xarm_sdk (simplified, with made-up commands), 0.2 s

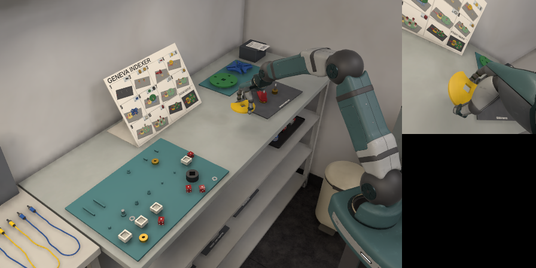R 168 -646 110, 5 1 -100, 7 -100 0, 49, tips 16 5 124, 15 93 126, 6 45 63. Base. Camera 783 542 960, -27 -75 -60, -94 34 -1
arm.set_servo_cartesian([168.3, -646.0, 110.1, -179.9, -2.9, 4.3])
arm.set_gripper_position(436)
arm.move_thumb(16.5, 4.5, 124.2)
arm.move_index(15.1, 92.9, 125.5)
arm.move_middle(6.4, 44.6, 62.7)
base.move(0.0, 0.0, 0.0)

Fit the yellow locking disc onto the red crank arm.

arm.set_servo_cartesian([169.5, -645.6, 110.0, -179.9, -2.8, 4.3])
arm.set_gripper_position(301)
arm.move_thumb(17.3, 20.6, 123.5)
arm.move_index(15.8, 77.1, 126.0)
arm.move_middle(6.4, 44.7, 62.7)
base.move(-23.7, 0.3, -1.6)
